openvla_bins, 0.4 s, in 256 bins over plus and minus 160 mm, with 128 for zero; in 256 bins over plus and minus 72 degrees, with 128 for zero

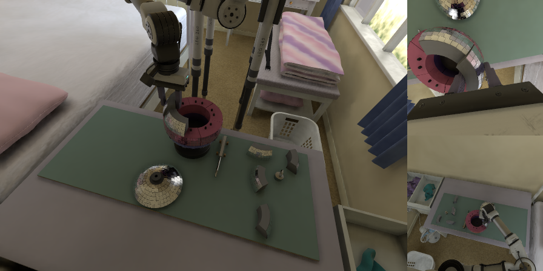R -105 -106 611, -5 64 76, -97 -22 12, 41. Base. Camera 604, 7 -64 -76

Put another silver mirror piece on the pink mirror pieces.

127 130 131 128 128 128 87 128 128 128
